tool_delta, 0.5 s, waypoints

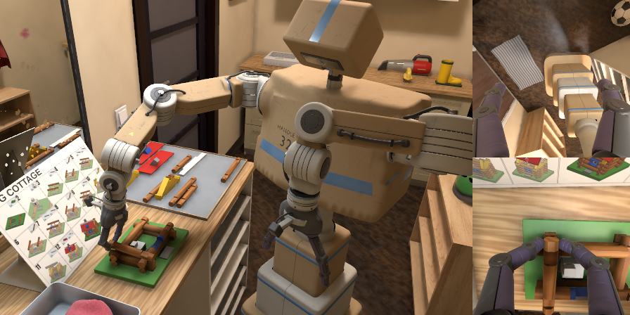R -338 762 871, -19 98 6, 30 0 96, 17, tips 0 -17 146, 0 17 146. L 138 568 605, 0 100 0, -72 0 69, 126, tips 0 75 146, 0 -74 147. Base. Camera 841, 1 48 88, 100 -3 0

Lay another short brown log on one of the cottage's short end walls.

R497499513498495499485t500506498i500492497 L500500500500500500500 B500500500
